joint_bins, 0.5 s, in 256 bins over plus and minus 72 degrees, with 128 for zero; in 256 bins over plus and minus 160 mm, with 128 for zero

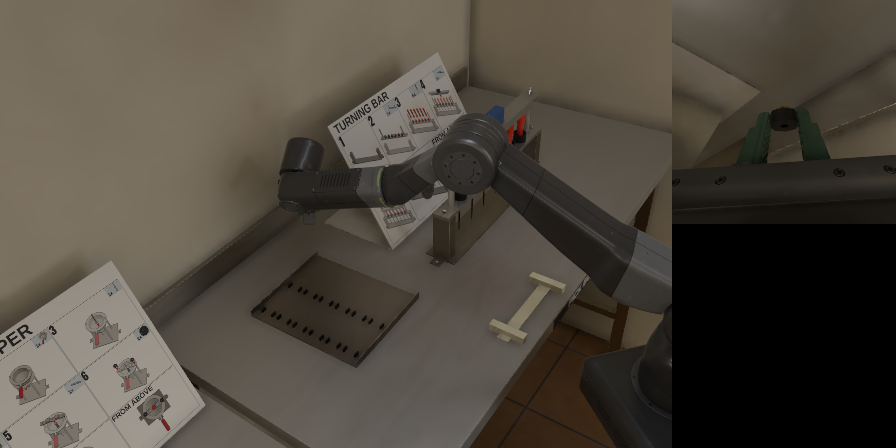R joints -53 68 37 -30 61 66, 654 537 75, 52 -4 -85, 3 100 -3, 27. Torso joints 405. Base. Camera -615 655 962, 80 -11 -59, -20 -98 -9

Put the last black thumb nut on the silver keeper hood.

126 101 158 138 127 111 39 128 128 128 128
